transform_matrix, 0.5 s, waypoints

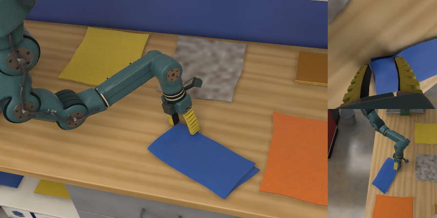R 319 222 28, 16 -6 -99, 88 -44 17, 62. Camera 623 -691 1175, -25 63 -74, 96 26 -10
matrix: 0.440 0.883 0.162 0.319 0.898 -0.437 -0.056 0.222 0.021 0.170 -0.985 0.028; gripper: 0.062

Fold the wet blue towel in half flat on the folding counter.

matrix: 0.455 0.890 0.010 0.349 0.890 -0.455 -0.005 0.211 0.000 0.011 -1.000 0.026; gripper: 0.060
